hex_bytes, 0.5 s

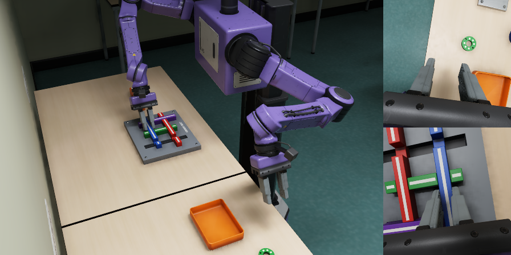R -186 896 1323, 17 89 -42, -93 0 -38, 19. L 207 802 833, 16 91 -39, -92 0 -38, 42. Base. Camera 936, -1 57 82, 100 3 0

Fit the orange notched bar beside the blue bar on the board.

8778016FA8017F07FF8DE8008008008008008008DB800800800
